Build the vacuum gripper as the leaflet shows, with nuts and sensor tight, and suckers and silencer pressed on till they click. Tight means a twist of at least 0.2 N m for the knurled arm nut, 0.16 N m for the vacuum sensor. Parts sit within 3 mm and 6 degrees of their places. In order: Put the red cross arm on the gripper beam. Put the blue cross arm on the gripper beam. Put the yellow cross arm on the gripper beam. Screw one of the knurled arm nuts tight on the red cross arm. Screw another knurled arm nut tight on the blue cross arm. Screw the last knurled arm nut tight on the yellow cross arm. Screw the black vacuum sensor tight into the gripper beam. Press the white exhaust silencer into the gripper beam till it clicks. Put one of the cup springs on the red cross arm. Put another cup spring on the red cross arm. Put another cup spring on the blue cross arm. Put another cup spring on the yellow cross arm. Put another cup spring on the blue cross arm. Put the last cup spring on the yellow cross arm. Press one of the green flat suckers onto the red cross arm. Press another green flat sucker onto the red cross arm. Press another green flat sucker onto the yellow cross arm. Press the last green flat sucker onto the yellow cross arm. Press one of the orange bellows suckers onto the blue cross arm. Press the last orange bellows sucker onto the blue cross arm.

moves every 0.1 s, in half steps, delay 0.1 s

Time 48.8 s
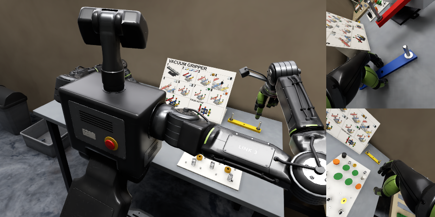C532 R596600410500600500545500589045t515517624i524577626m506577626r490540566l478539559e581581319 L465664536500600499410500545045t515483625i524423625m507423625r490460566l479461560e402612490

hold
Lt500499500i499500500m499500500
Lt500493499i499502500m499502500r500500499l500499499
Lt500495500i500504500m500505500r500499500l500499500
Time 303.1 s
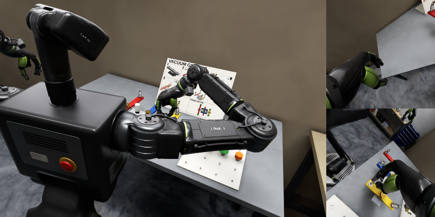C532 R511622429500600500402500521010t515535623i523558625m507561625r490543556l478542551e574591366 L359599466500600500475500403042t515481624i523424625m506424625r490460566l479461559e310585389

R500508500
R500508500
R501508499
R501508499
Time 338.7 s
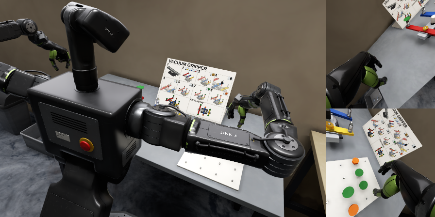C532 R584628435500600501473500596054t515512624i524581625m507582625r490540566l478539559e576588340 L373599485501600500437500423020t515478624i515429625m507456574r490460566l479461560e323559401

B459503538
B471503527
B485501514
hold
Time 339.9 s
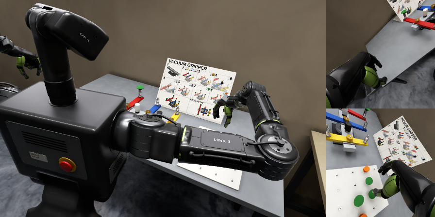C532 R573628435500600500465500594054t515512624i524581625m507582625r490540566l478539559e573588340 L359599466501600500443500418020t515478624i515429625m507456574r490460566l479461560e315559379

R497536511500516500500
R495552515500524500500
R495560518500530500500
R495562518500530500500
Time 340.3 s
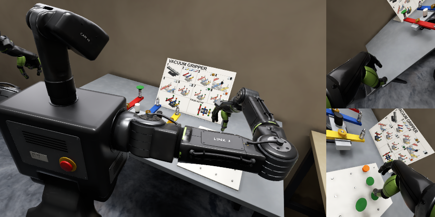C532 R573639438500600500481500598054t515512624i524581625m507582625r490540566l479539559e573589341 L359599466501600500443500418020t515478624i515429625m507456574r490460566l479461560e315559379

R495556515501526499500
R497548511501516499500
R497538508
R498522504
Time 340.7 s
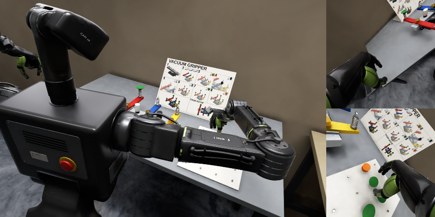C532 R572650441500600500494500600054t515512624i524581625m507582625r490540566l479539559e573591342 L359599466501600500443500418020t515478624i515429625m507456574r490460566l479461560e315559379

hold
R500498500500500500500
hold
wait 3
R503500500
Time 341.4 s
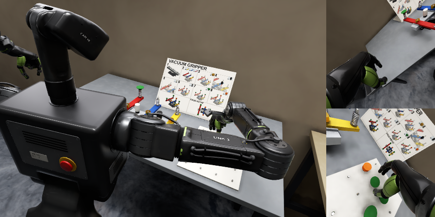C532 R572651441500600500494500600054t515512624i524581625m507582625r490540566l479539559e573591343 L359599466501600500443500418020t515478624i515429625m507456574r490460566l479461560e315559379

hold
hold
hold
R499512501
R499526501
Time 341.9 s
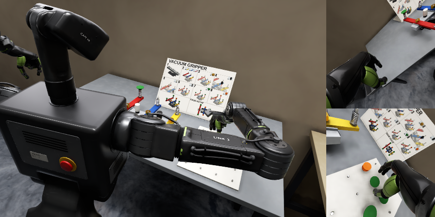C532 R572651441500600501494499600054t515512624i524581625m507582625r490540566l479539559e573591343 L359599466501600500443500418020t515478624i515429625m507456574r490460566l479461560e315559379

R499532501
R499528501
R500516500
R500506500
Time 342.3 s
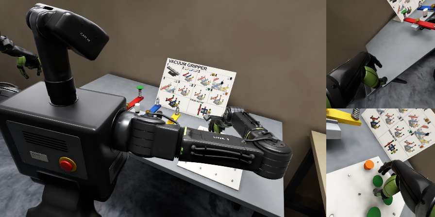C532 R572657441500600500494500600054t515512624i524581625m507582625r490540566l479539559e573593344 L359599467501600500443500418020t515478624i515429625m507456574r490460566l479461560e315559379

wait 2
Rt500501500
Rt501505500i500498500m500498500r500500499l500500499
R500500500t500504500i500496500m500496500r499500500l501500500
Rt500504500i500498500m500498500r500500499l500500499
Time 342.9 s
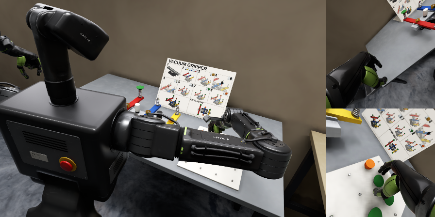C532 R572658441500600500494500600051t515515624i524581625m507581625r490540565l478539559e573593344 L359599466501600500443500418020t515478624i515429625m507456574r490460566l479461560e315559379

Rt500499500r500500501l500500501
Rt500499500i500499500m500499500
Rt500504500i500495500m500495500
hold
Ri500495500m500495500
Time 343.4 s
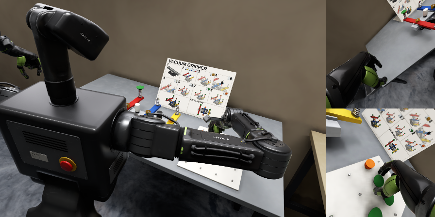C532 R572658441500600500494500600042t515518624i524575625m506575625r490540566l478539560e573593344 L359599466501600500443500418020t515478624i515429625m507456574r490460566l479461560e315559379

Rt500504500i500495500m500495500
Rt500504500i500495500m500495500
Rt500499500i500495500m499500500
Rt500504499i500499499m500499499r500500499l501500499
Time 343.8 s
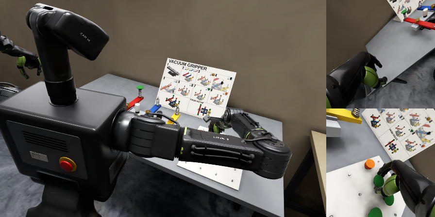C532 R572658441500600501494500600037t515519625i524571626m506572626r490540566l478539560e573593344 L359599466501600500443500418020t515478624i515429625m507456574r490460566l479461560e315559379

Rr500500497l501500498
R500496500t501507499i499499499m500497499l501500497
R500488500t501505500r500500497
R499474499r500501498l500500498
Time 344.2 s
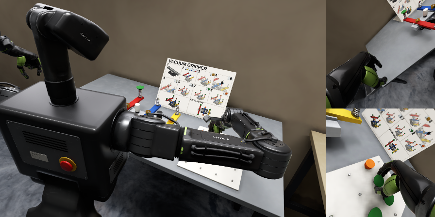C532 R572657442500600500494500600037t515520624i524572625m506572625r490540563l479539557e573593344 L359599467501600500443500418020t515478624i515429625m507456574r490460566l479461560e315559379

R499456499i500497500r500501498
R494440500500498500500
R469430501500492500500
R440428503500484500500
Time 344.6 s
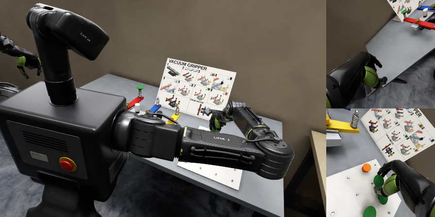C532 R569646441500600501491499600037t515520625i524571625m506572625r490541562l479539556e573591343 L359599466500600500443500418020t515478624i515429625m507456574r490460566l479461560e315559379

R419436503500478500500
R405448505499474501500
R398456506499472501500
R398458506500472500500
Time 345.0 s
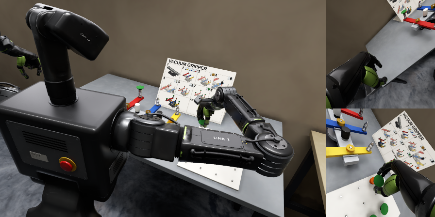C532 R550634442500600501473500596037t515520625i524571625m506572625r490541562l479539556e574591346 L359599466500600500443500418020t515478624i515429625m507456574r490460566l479461560e315559379

R396462505500472500500
R396464505499472501500e503502554
R396468505499470501500
R396470505500470500500
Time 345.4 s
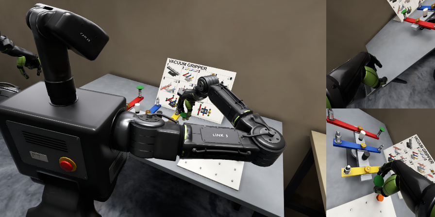C532 R527626444501600501453500588036t515520625i524571625m506572625r490541562l479539556e574592358 L359599466500600500443500418020t515478624i515429625m507456574r490460566l479461560e315559379

R395476506500470500500
R393476508501472501500
R392478506500472503500t499504499i500499500m500498500l500501499
R394480505499470501500
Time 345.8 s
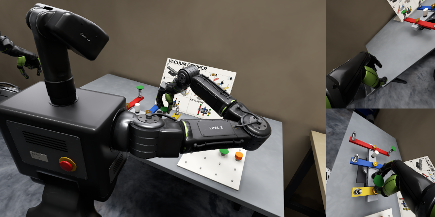C532 R504621445500600501435500576036t515520625i524571625m506572625r490541562l479540556e571594376 L359599467500600500443500418020t515478624i515429625m507456574r490460566l479461560e315559379

R394480502500470500500
R394480502500470500500e460492593
R392480503500470500500e450486594
R391478502501472501500e445490591
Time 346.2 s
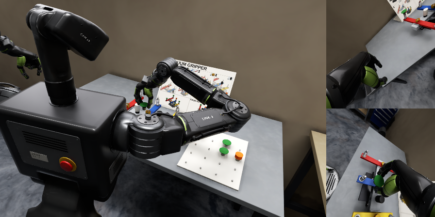C532 R481617446501600500419501559036t514520624i524571625m506572626r490541561l478540555e562593397 L359599467501600500443500418020t515478624i515429625m507456574r490460566l479461560e315559379

R392478503501472501500e438490586
R395482501499470501500e431492582
R406480501501470501500e429484570
R422492500501472501500
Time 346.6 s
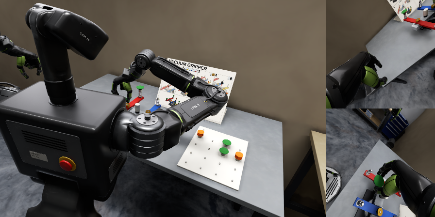C532 R458613447501600500408501540036t514520624i524571625m506572626r490541561l478540555e547590414 L359600467501600500443500418020t515478624i515429625m507456574r490460566l479461560e315559379

R442496501501482501500
R462506500
R482518498
R496524498
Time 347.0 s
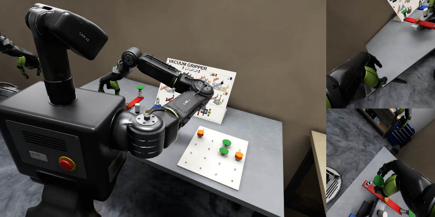C532 R448615448500600500405500533036t514520624i524571625m506572626r490541561l478540555e540591420 L359600467501600500443500418020t515478624i515429625m507456574r490460566l479461560e315559379

R501516499
Rt501504499m500497499
hold
hold
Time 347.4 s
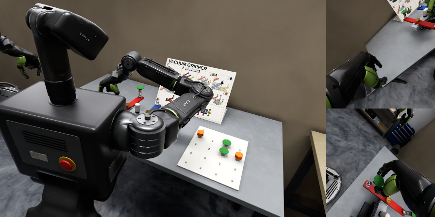C532 R448617448500600501406500533036t515520624i524571625m506572625r490541561l478540555e540592420 L359599467501600500443500418020t515478624i515429625m507456574r490460566l479461560e315559379

hold
hold
R503498494
hold
hold
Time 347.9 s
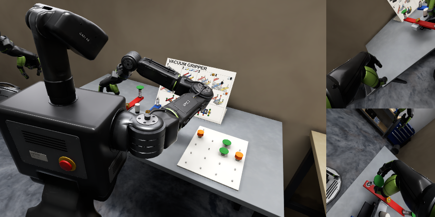C532 R449617447500600501406500533036t515520624i524571625m506572625r490541561l478540555e541592420 L359599467501600500443500418020t515478624i515429625m507456574r490460566l479461560e315559379

R503498497
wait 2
R501502499
R500508497
R502510496
R502508496
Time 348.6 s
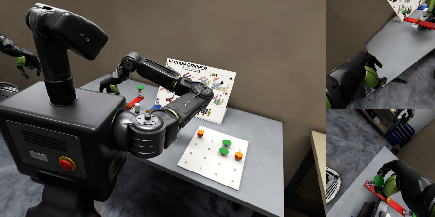C532 R449619447500600501406500533036t515520624i524571625m506572625r490541561l478540555e541593419 L359599467501600500443500418020t515478624i515429625m507456574r490460566l479461560e315559379

R500508497
R500508497
R503508497
R503508497
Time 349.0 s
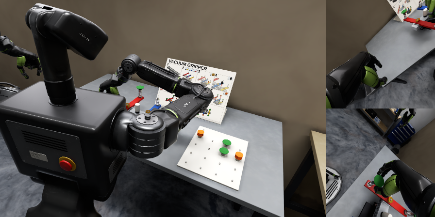C532 R448621447500600501406500533036t515520624i524571625m506572625r490541561l478540555e541594419 L359599467501600500443500418020t515478624i515429625m507456574r490460566l479461560e315559379

hold
R501502499
R501502499
R503502497
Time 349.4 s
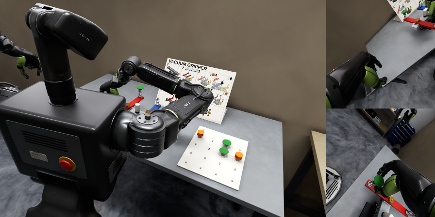C532 R449622447500600501406500533036t515520624i524571625m506572625r490541561l478540555e541595419 L359599467501600500443500418020t515478624i515429625m507456574r490460566l479461560e315559379

R503500497
R503500497
R500502497
R500504497
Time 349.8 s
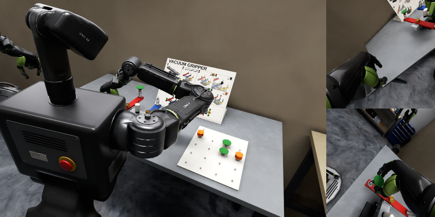C532 R449623447500600501406500533036t515520624i524571625m506572625r490541561l478540555e541596419 L359599467501600500443500418020t515478624i515429625m507456574r490460566l479461560e315559379

R500504497
R503504497
R503502497
hold
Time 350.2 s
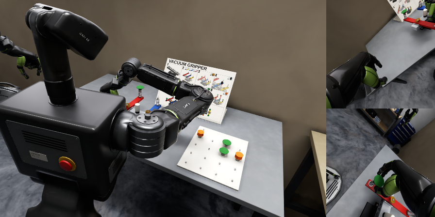C532 R449624447500600501406500533036t515520624i524571625m506572625r490541561l478540555e541596419 L359599467501600500443500418020t515478624i515429625m507456574r490460566l479461560e315559379

hold
R501502499t500508499i499496499m500495498
R501506499t501513498i499494499m500493498r500501498l500500499
R500508497t501515498i499493499m500492498r500500497l500501498
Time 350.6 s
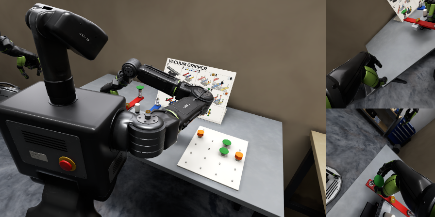C532 R449625447500600501406500533035t515521624i524570625m506571625r490541561l478540555e541597419 L359599467501600500443500418020t515478624i515429625m507456574r490460566l479461560e315559379

R500508497r500500497
Rt500515497r500501497l500501498
R501500499l500501498
hold
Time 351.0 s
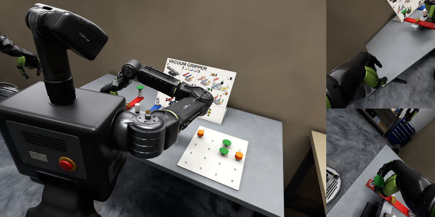C532 R449625447500600501406500533034t515521624i524570625m506571625r490542557l478542552e541597419 L359599467501600500443500418020t515478624i515429625m507456574r490460566l479461560e315559379

R501500499
Rr499501499
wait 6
R501498499
R501496499
Rt500512498i499495499m500494499l500500499
Rt500510498i500496499m500495499
hold
hold
Rt500505499i499498499m500497499
Rt500501500i499500500m500499500
Rt500498500i500502500m500502500
Rt500496500i500504500m500505500
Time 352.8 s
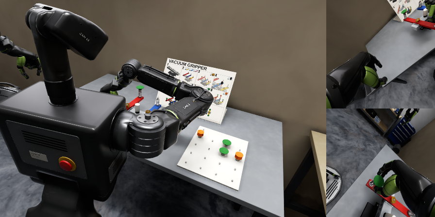C532 R448625447500600501406500533037t516519625i524571625m506571625r490543556l478542551e541597419 L359599467501600500443500418020t515478624i515429625m507456574r490460566l479461560e315559379

Rt500494500i500509500m500508500r500499502l500499501
Ri500507500m500506500r500498506l501497503
Rt500498500r500499504l501499504
Rr501497504l501499506
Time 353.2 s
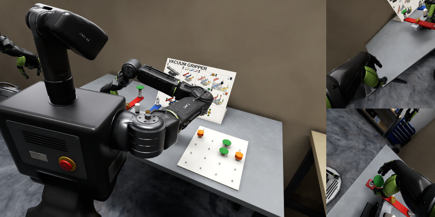C532 R448625447500600501406500533050t515514625i524579625m506579625r490542560l478540553e541597419 L359599467501600500443500418020t515478624i515429625m507456574r490460566l479461560e315559379

Rt500499500i500502500m500502500r500498504l501499505
hold
R503498497r500500502l500500502
Rr500500502
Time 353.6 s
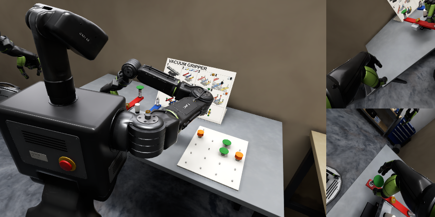C532 R449625447500600501406500533053t515513625i524580625m506581625r490539564l479539558e541597419 L359599467501600500443500418020t515478624i515429625m507456574r490460566l479461560e315559379

R504484499r500501502l500500501
R509462498
R526452496500504500500
R556458493500514500500
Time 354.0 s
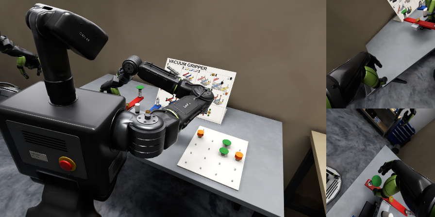C532 R451619447500600501406500534053t515513625i524581625m506581625r490540566l478539559e543593418 L359600467501600500443500418020t515478624i515429625m507456574r490460566l479461560e315559379

R585474490500520500500
R604494487500524500500
R611504486499528501500
R611508486500528500500
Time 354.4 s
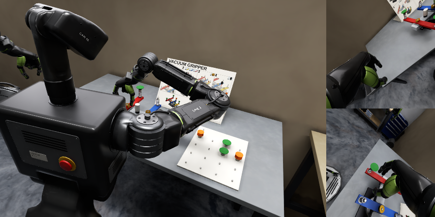C532 R472616445500600501414499550053t515513625i524581625m506581625r490540566l478539559e558594403 L359599467501600500443500418020t515478624i515429625m507456574r490460566l479461560e315559379

R610508487500526500500
R610510490499526499500e554494399
R610510490499526499500e544494400
R610512490499526499500e537496398
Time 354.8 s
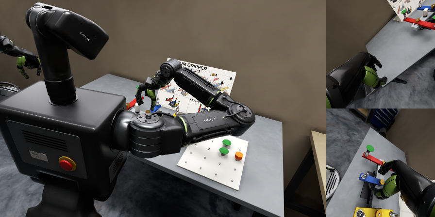C532 R495619442500600501425499566053t515513625i524581625m506581625r490540566l478539559e570593381 L359599467501600500443500418020t515478624i515429625m507456574r490460566l479461560e315559379

R608518488500526500500t500499500i500501500m500501500e528498399
R608520488500526500500
R608528488499526499500
R605532491499526499500
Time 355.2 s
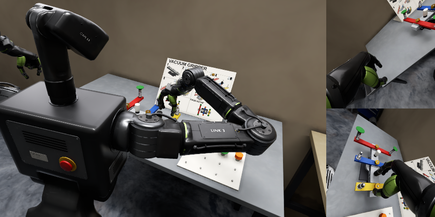C532 R519624440500600500440500580054t515512625i524581625m506582625r490540566l478539559e574593360 L359599467501600500443500418020t515478624i515429625m507456574r490460566l479461560e315559379

R604534489500526500500
R604536489501526499500
R604536489501524499500
R604536489500524500500
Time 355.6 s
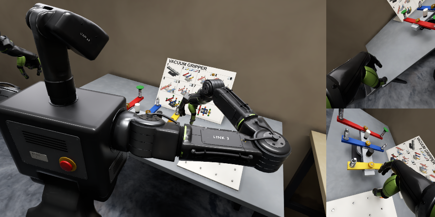C532 R541631438500600501456499590054t515512625i524581625m506582625r490540566l478539559e574590345 L359599466501600500443500418020t515478624i515429625m507456574r490460566l479461560e315559379

R602538491500526500500
R602540491499526499500
R602538491499526499500
R602536494501526499500
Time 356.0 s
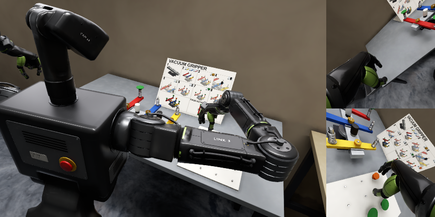C532 R564640436500600500474500597054t515512625i524581625m506582625r490540566l478539559e573588338 L359599466501600500443500418020t515478624i515429625m507456574r490460566l479461560e315559379

R601538492501526499500
R597538491500526500500
R578538491499522499500
R550534495
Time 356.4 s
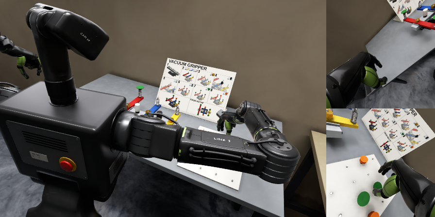C532 R584649434500600500493500600054t515512625i524581625m506582625r490540566l478539559e572588338 L359599466501600500443500418020t515478624i515429625m507456574r490460566l479461560e315559379

R524524500
hold
hold
hold
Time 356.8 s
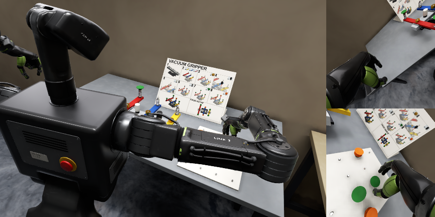C532 R587652434500600500493500600054t515512625i524581625m506582625r490540566l478539559e573589339 L359599466500600500443500418020t515478624i515429625m507456574r490460566l479461560e315559379

hold
R500498500
R500500500
R500510500
R501522499
R501526499
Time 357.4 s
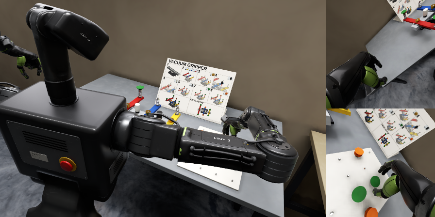C532 R587653434501600500493500600054t515512625i524581625m506582625r490540566l478539559e573590339 L359599466500600500443500418020t515478624i515429625m507456574r490460566l479461560e315559379

R501524501
R501514501
R500506500
hold
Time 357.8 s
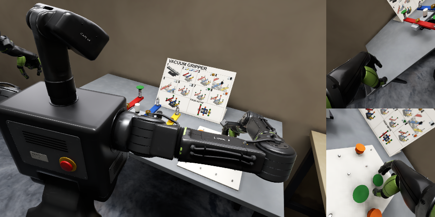C532 R587658434500600500493500600054t515512625i524581625m506582625r490540566l478539559e573590340 L359599466500600500443500418020t515478624i515429625m507456574r490460566l479461560e315559379

hold
Rt500501500m500499500
Rt500504500i500498500m500498500r500500499l501500499
Ri500496500m500496500r501500500l501500500
Rt500504500i500498500m500498500r500500499l500500499
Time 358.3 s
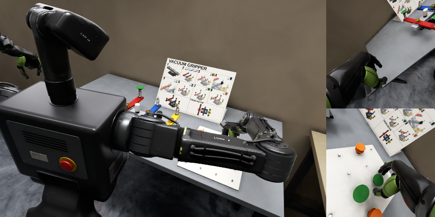C532 R587658434501600500493500600050t515515625i524580625m506580625r490540566l479539559e573590340 L359599466500600500443500418020t515478624i515429625m507456574r490460566l479461560e315559379

Rt499500500r500500501l500500501
Rt499500500i500499500m500499500
Rt500504500i500495500m500495500
hold
Rt500505500i500495500m500495500
Rt500505500i500495500m500495500
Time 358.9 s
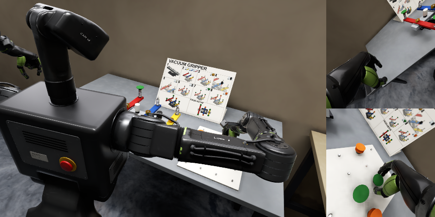C532 R587658434501600500493500600040t515519625i524575625m506574625r490540567l479539560e573590340 L359599466500600500443500418020t515478624i515429625m507456574r490460566l479461560e315559379

Ri500495500m500495500
Rt500501500i500499500m500499500
Rt500504499i499499500m500499499r500500498l500500499
Rt500505499r500500497l500500498
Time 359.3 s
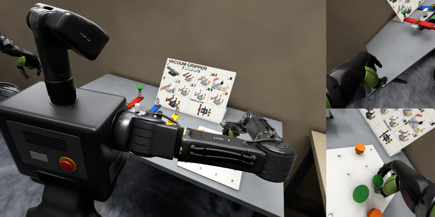C532 R587658434501600500493500600037t515520625i524573626m506572626r490540566l479539560e573590340 L359599466501600500443500418020t515478624i515429625m507456574r490460566l479461560e315559379

Rt500506499i500497499m500497499l500500497
R500488500r500500497
R499476501
R487460506r500501498l500501498
